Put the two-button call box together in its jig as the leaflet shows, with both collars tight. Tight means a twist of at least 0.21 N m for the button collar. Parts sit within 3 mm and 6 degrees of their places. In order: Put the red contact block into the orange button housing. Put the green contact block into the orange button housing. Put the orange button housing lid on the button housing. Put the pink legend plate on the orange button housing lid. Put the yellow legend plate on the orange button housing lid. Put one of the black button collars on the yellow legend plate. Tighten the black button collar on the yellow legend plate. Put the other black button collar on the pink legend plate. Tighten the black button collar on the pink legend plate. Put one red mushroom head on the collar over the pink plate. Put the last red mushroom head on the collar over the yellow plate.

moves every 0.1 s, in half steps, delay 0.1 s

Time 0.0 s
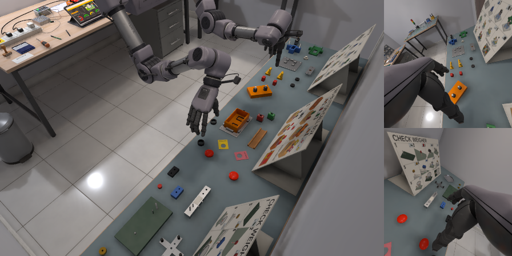C547 R511670415508599492444498417096t515488623i526605624m505606625r484606622l460602603e452653477 L591662509507599489478491403096t515512623i526395624m505394625r484394622l460398603e519631536

hold
B501497499
B502490496
B504479491
B506469487
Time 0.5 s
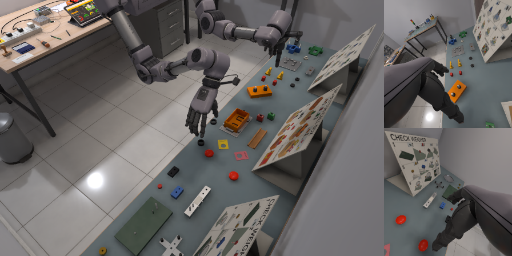C547 R509670413508599492444498417096t515488623i526605624m505606625r484606622l460602603e451653475 L590662506507599489477491403096t515512623i526395624m505394625r484394622l460398603e518631534

B508459483
B509450480
B510443477
B512437474
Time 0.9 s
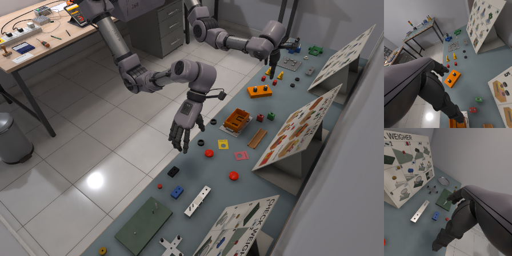C547 R496670396508599492440498420096t515488623i526605624m505606625r484606622l460602603e440653460 L581662486506599489473491404096t515512623i526395624m505394625r484394622l460398603e510631516

B513433472
B513431471
B512431472
B512433472
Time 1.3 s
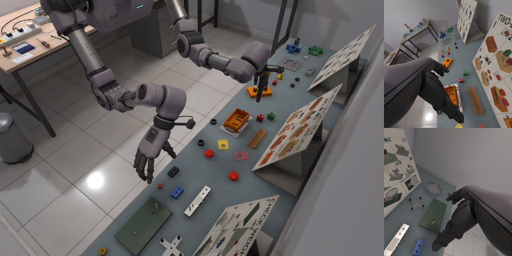C547 R470670367507599491434498425096t515488623i526605624m505606625r484606622l460602603e420653436 L563662450506599488465491407096t515512623i526395624m505394625r484394622l460398603e494631486

B511436473
B511439475
B510444477
B509452480
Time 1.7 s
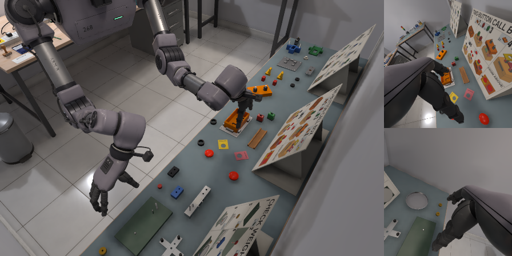C547 R439670338507599491428498431096t515488623i526605624m505606625r484606622l460602603e398653413 L538662412504599488457491410096t515512623i526395624m505394625r484394622l460398603e475631457

B508461484
B506471488
B504482492
B501492496
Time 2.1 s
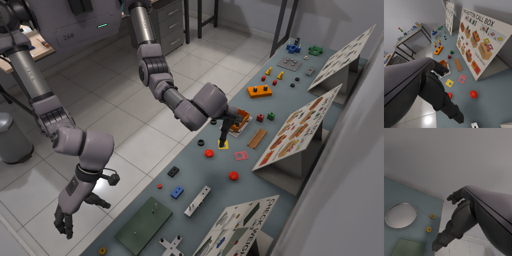C547 R423670324506599490425498434096t515488623i526605624m505606625r484606622l460602603e383653399 L525662394504599488453491412096t515512623i526395624m505394625r484394622l460398603e463631440

hold
hold
hold
hold
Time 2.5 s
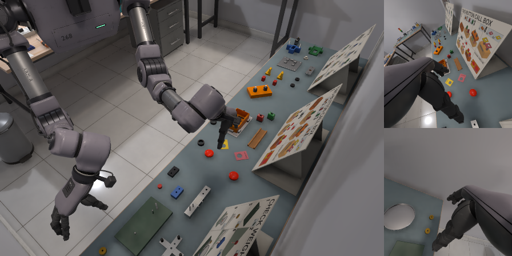C547 R422670324506599490425498434096t515488623i526605624m505606625r484606622l460602603e381653398 L524662393504599488453491412096t515512623i526395624m505394625r484394622l460398603e461631438

hold
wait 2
Lm500505500r500501500
Lm500529496r502518501l501505503
Lm500553477r504548490l507532506
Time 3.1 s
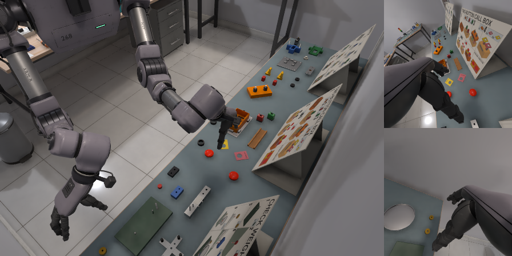C547 R421670323506599490425498434096t515488623i526605624m505606625r484606622l460602603e381653398 L524662393504599488453491412096t515512623i526395624m505395625r484394622l460398603e461631438

Li500501500m500553460r505562461l512559488
Lm500532455r503544449l511556462
Lr501518461l505530452
Lm500501489r500503480l501507468
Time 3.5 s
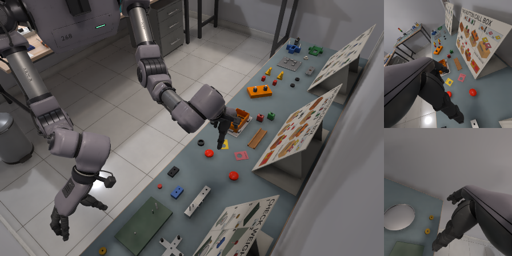C547 R421670323506599490425498434096t515488623i526605624m505606625r484606622l460602603e381653398 L524662393504599488453491412074t515512623i526396625m505451595r489453598l470446602e461631438

Lm500501496r500500492l500500490
Lt500499500i499505501r500500495l500500496
L506502503498500500500t500496501i499509501
L513506506496502497500t500492501i499511501
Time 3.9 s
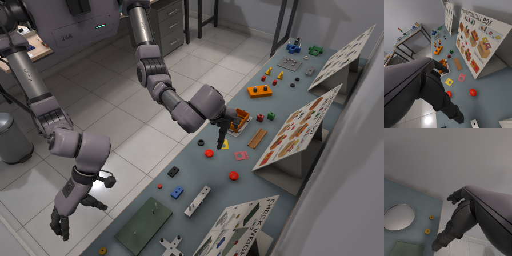C547 R421670323506599490425498434096t515488623i526605624m505606625r484606622l460602603e381653398 L524662393504599488453491412070t515512623i526397625m505456574r489460567l473463561e461631438

L536516518491508495500t500490501i499511499
L560526532485512492500t500489500i499510494
L583534549482518485500t500490497i499511490
L596538562481526479500t500489492i499510487
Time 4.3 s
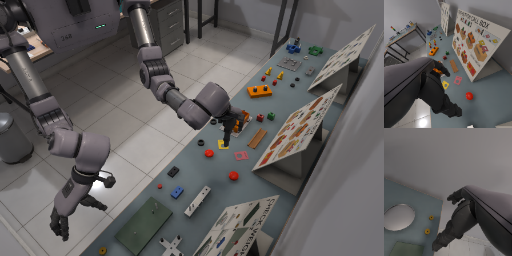C547 R421670323506599490425498434096t515488623i526605624m505606625r484606622l460602603e381653398 L531665396506598481449487415052t515501624i524412624m505457574r489460566l473463559e463636443

L599538576486532474500t500489488i499509490
L598534584490536470500t500490487i499509494
L591532591497542467500t500490491i499510498
L584534600504548462500t500490495i499510499
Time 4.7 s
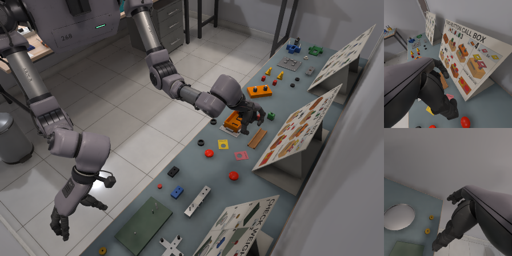C547 R421670323506599491425498434096t515488623i526605624m505606625r484606622l460602603e381653398 L550672408516594470432488427033t515488615i524424611m505457574r489460566l473463559e468649460

L570538608514554462500t500490499i499505500
L558544610522558463500t500490500i499505500
L545556612530560466500t501497499i500504498r500500499
L531564610533560471500t500505500i500501500r500501500
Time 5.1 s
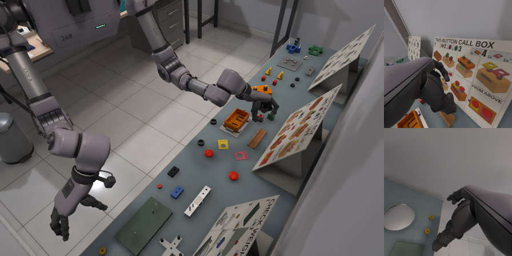C547 R421670323506599491425498434096t515488623i526605624m505606625r484606622l460602603e381653398 L568680432528590468409515462014t515475609i523434610m505457574r489460566l473463559e472660490

L521574613536556477500t500503500i500501500r500500501
L513576611537552484500t500498500i500500501r500500501
L507576610536546489500t500496500
L504570606533538493500t500495500
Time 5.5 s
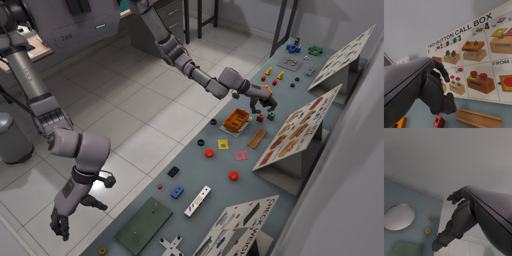C547 R421670323506599491425498434096t515488623i526605624m505606625r484606622l460602603e381653398 L573693452532592477406534501015t516477608i522436609m505457574r489460566l473463559e473659521

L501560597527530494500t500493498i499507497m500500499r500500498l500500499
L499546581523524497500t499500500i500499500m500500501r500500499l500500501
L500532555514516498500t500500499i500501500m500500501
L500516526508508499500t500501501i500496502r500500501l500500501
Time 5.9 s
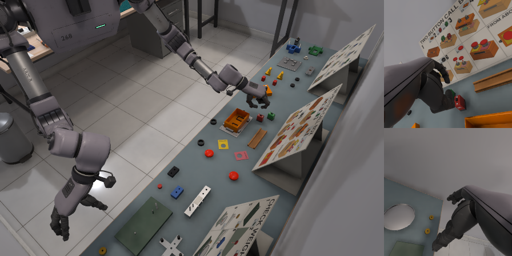C547 R421670323506599491425498434096t515488623i526605624m505606625r484606622l460602603e381653398 L574707476533594491413534536006t516469607i522440608m505457574r489460565l473463559e474653538

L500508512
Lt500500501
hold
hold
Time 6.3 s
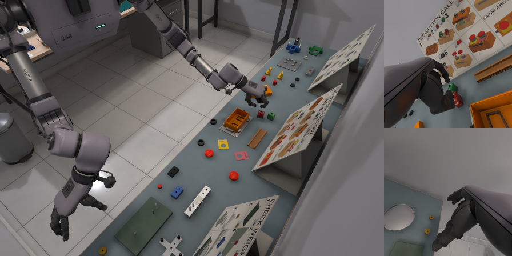C547 R421670323506599490425498434096t515488623i526605624m505606625r484606622l460602603e381653398 L574710479533594493414533540009t515471608i522437610m505457575r489460566l473463560e474652540

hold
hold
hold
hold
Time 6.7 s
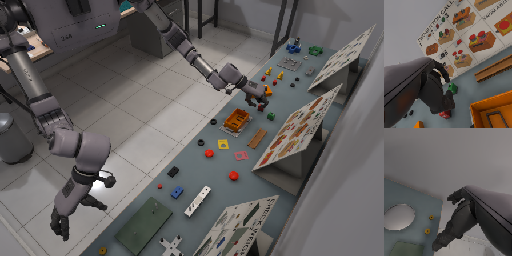C547 R421670323506599490425498434096t515488623i526605624m505606625r484606622l460602603e381653398 L574710480533594494414533540009t515471609i522437610m505457575r489460566l473463560e474652540

hold
L505494509499500504500
L510488524500498510500
L525494550503494521500
